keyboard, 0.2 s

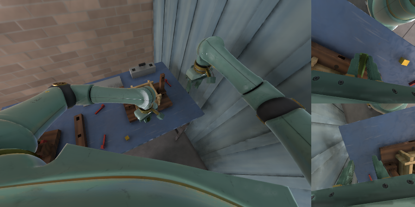R 197 418 375, 0 100 0, -91 0 -42, 45. L -46 544 249, 0 100 -1, -75 -1 -66, 19. Base. Camera 614, 0 84 55, 100 0 0

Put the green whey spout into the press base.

L> d36 f12 w6 e6 x10
